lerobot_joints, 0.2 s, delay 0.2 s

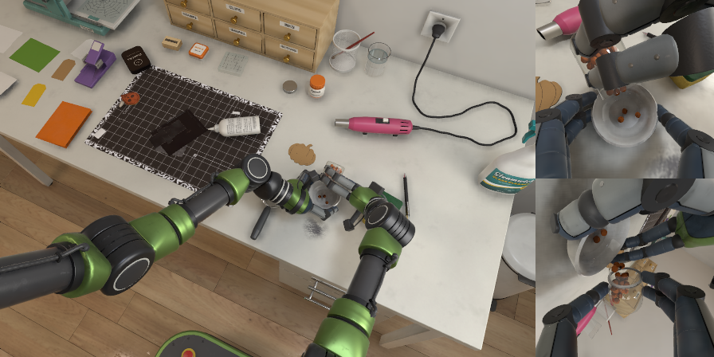R joints 4 19 61 30 -45 -105, 697 -104 71, 43 84 -33, -43 51 74, 41, tips 0 -29 145, 12 29 146, -12 30 146. L joints -18 27 44 65 -62 22, 661 -98 24, 59 -47 -66, -62 -79 0, 72, tips 0 46 145, 12 -45 146, -12 -41 146. Torso joints 646. Camera 232 -162 954, 39 21 -90, 43 -90 -2
{"right_j1.pos": 4.0, "right_j2.pos": 19.2, "right_j3.pos": 60.7, "right_j4.pos": 30.2, "right_j5.pos": -45.1, "right_j6.pos": -104.9, "right_grip.pos": 33, "right_thumb_x.pos": 0.0, "right_thumb_y.pos": -29.0, "right_thumb_z.pos": 144.9, "right_index_x.pos": 11.5, "right_index_y.pos": 28.6, "right_index_z.pos": 146.4, "right_middle_x.pos": -11.5, "right_middle_y.pos": 30.1, "right_middle_z.pos": 146.5, "left_j1.pos": -17.9, "left_j2.pos": 27.0, "left_j3.pos": 43.5, "left_j4.pos": 65.4, "left_j5.pos": -62.1, "left_j6.pos": 21.7, "left_grip.pos": 57, "left_thumb_x.pos": 0.0, "left_thumb_y.pos": 46.0, "left_thumb_z.pos": 145.2, "left_index_x.pos": 11.5, "left_index_y.pos": -45.4, "left_index_z.pos": 146.1, "left_middle_x.pos": -11.5, "left_middle_y.pos": -41.3, "left_middle_z.pos": 146.3, "t1.pos": 646.0}

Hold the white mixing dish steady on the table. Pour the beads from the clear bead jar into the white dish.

{"right_j1.pos": 4.4, "right_j2.pos": 17.0, "right_j3.pos": 61.3, "right_j4.pos": 38.6, "right_j5.pos": -38.3, "right_j6.pos": -118.2, "right_grip.pos": 21, "right_thumb_x.pos": 0.0, "right_thumb_y.pos": -19.8, "right_thumb_z.pos": 143.0, "right_index_x.pos": 11.5, "right_index_y.pos": 22.0, "right_index_z.pos": 145.2, "right_middle_x.pos": -11.5, "right_middle_y.pos": 20.7, "right_middle_z.pos": 144.6, "left_j1.pos": -17.9, "left_j2.pos": 27.1, "left_j3.pos": 43.4, "left_j4.pos": 65.5, "left_j5.pos": -62.1, "left_j6.pos": 21.7, "left_grip.pos": 45, "left_thumb_x.pos": 0.0, "left_thumb_y.pos": 35.1, "left_thumb_z.pos": 144.5, "left_index_x.pos": 11.5, "left_index_y.pos": -36.2, "left_index_z.pos": 145.6, "left_middle_x.pos": -11.5, "left_middle_y.pos": -33.3, "left_middle_z.pos": 145.5, "t1.pos": 646.0}
